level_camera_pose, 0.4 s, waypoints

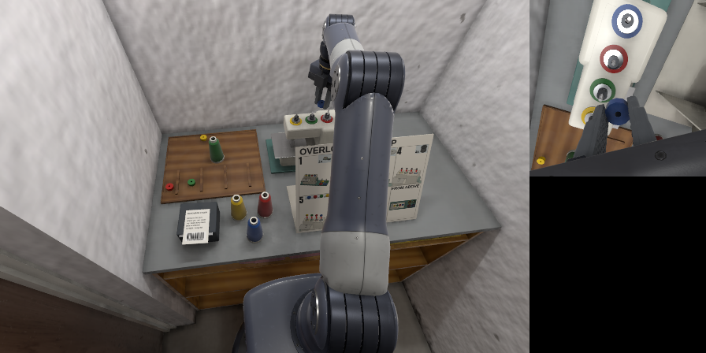R 187 541 690, 0 100 -1, 69 0 -72, 25. Base. Head -7 54. Camera 818, 0 81 59, 100 0 0
R547635422500600499569500428025 B500500500 E500500

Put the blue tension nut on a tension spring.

R567638429499600499580500439000
